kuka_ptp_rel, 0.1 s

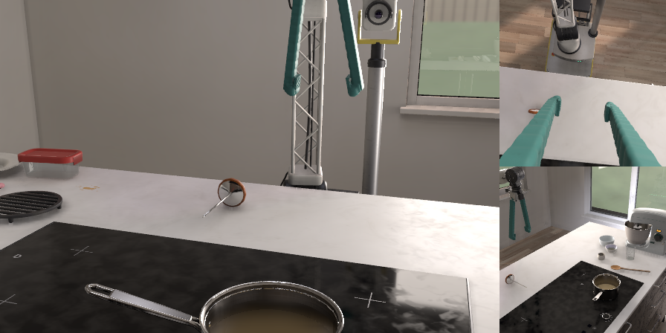R joints -14 -1 80 4 107 15, 527 143 284, -11 3 -99, 0 100 3, 115. Torso joints 130. Camera 1759 389 443, -91 -31 -27, -32 95 0

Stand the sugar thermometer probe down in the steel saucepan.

PTP_REL {A1 2.38, A2 0.36, A3 0.82, A4 -0.09, A5 -0.78, A6 -2.41}
